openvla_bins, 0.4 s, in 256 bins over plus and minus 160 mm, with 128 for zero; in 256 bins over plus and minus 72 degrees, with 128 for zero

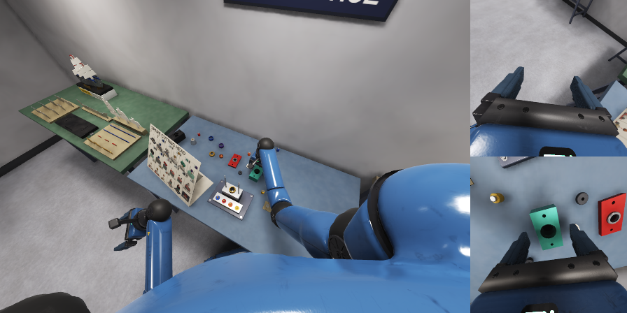R 130 74 925, -7 57 82, -83 -49 27, 80. L -424 287 590, -80 50 35, -24 -78 58, 94. Base. Camera 1646, 0 -60 -80

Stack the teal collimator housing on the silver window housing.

130 126 137 125 129 120 218 128 128 128 128 128 128 255 128 128 128
